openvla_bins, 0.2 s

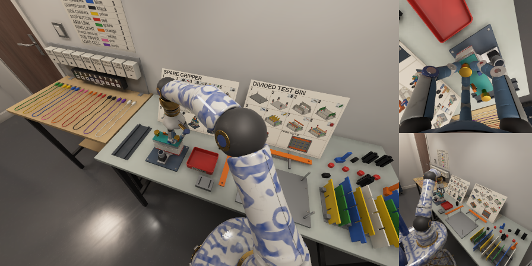R -101 20 720, 1 66 75, -99 12 -9, 21, tips 0 -18 146, 16 8 146, -16 10 146. Base. Camera 1477, 0 -67 -75

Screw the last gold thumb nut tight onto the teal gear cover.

129 128 128 129 181 188 10 128 128 128 128 128 128 128 128 128 128 128 128
